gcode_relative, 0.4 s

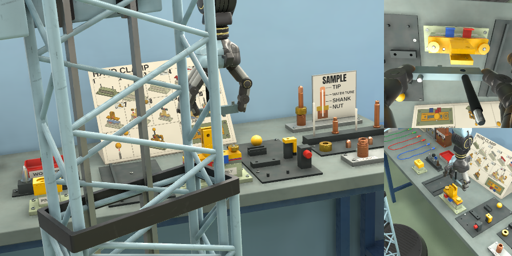R 258 -454 198, 2 3 -100, 39 92 3, 98, tips 0 -61 176, 30 95 176, 0 60 178, -30 94 176. Camera -952 478 585, 79 -55 -28, -59 -81 -7

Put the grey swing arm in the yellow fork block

G91 G1 X-4.1 Y12.2 Z-14.4 A0.0 B0.0 C0.0 S82.8
